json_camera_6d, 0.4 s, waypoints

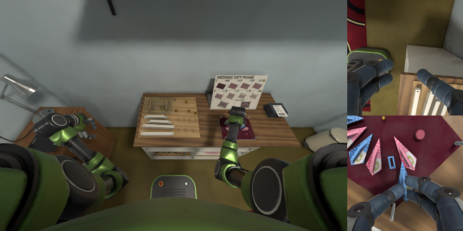R 431 57 917, -1 52 85, -69 61 -39, 0, tips 0 -9 145, 12 8 146, -12 8 146. L -470 94 674, 0 52 85, -1 -85 52, 34, tips 0 26 145, 12 -25 146, -12 -25 146. Base. Head 0 57. Camera 1685, 0 -53 -85
{"right": {"position": [0.431, 0.057, 0.917], "rotation": [0.721, 0.594, -0.356, -0.693, 0.609, -0.386], "gripper": 0.000, "thumb": [0.000, -0.009, 0.145], "index": [0.012, 0.008, 0.146], "middle": [-0.012, 0.008, 0.146]}, "left": {"position": [-0.470, 0.094, 0.674], "rotation": [-1.000, 0.003, -0.004, -0.005, -0.852, 0.524], "gripper": 0.034, "thumb": [0.000, 0.026, 0.145], "index": [0.012, -0.025, 0.146], "middle": [-0.012, -0.025, 0.146]}, "base": [0.000, 0.000, 0.000], "head": [-0.002, 1.001]}

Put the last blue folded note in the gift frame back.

{"right": {"position": [0.470, 0.067, 0.922], "rotation": [0.745, 0.567, -0.351, -0.667, 0.632, -0.394], "gripper": 0.000, "thumb": [0.000, -0.001, 0.141], "index": [0.012, 0.001, 0.143], "middle": [-0.012, 0.001, 0.144]}, "left": {"position": [-0.469, 0.094, 0.674], "rotation": [-1.000, 0.003, -0.005, -0.005, -0.852, 0.524], "gripper": 0.034, "thumb": [0.000, 0.026, 0.145], "index": [0.012, -0.025, 0.146], "middle": [-0.012, -0.025, 0.146]}, "base": [0.000, 0.000, 0.000], "head": [-0.001, 1.001]}
